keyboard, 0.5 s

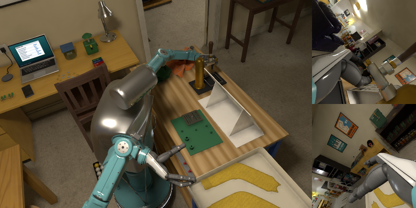R 21 742 407, 98 0 20, 19 29 -94, 96, tips 15 -12 123, 21 106 124, 4 106 125. L 260 1057 1300, 12 -16 -98, -99 1 -12, 17, tips 15 -24 124, 15 -70 125, 6 -43 72. Base. Camera 1223, -8 73 68, 99 11 0

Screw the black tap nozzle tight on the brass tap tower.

L> d1 s1 e5 x1 middle 0 0 1
